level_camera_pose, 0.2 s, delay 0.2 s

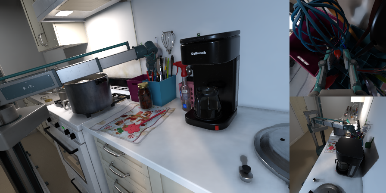R 26 208 1123, -2 78 63, 98 13 -13, 29. Camera 420, -5 32 95, 99 15 0
R506552531498578563598513487029

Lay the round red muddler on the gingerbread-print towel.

R506552531498578563598513487000
